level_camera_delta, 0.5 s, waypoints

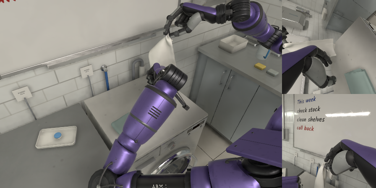R 156 447 967, -67 73 -11, -59 -44 68, 0, tips 28 74 215, 41 99 219, 10 99 218, -17 75 98, -38 73 89. L 53 709 798, -54 80 26, -45 -1 -89, 66, tips 26 -36 217, 41 -128 219, 11 -128 219, -18 -70 115, -37 -69 104. Camera 898, 1 67 74, 100 -1 0

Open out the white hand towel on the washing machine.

R490491528501513500500t502525489i497485494m499487494r500500499l501499501 L573505541515517523498t500500500i500499500m500499500r500500501l501500499
